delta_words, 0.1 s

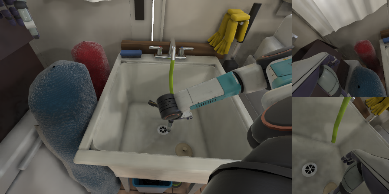R 145 554 381, 3 100 -6, 69 2 72, 93, tips 15 -10 122, 21 103 119, 4 105 123, -13 105 119, -28 101 98. L -288 120 366, 0 100 0, 65 0 -76, 93, tips 15 10 122, 21 -103 119, 4 -105 123, -13 -106 119, -28 -102 98. Camera 717, 0 71 70, 100 0 0

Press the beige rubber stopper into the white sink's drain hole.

R right 5 down 3 near 3 cw 1t500500500 L right 0
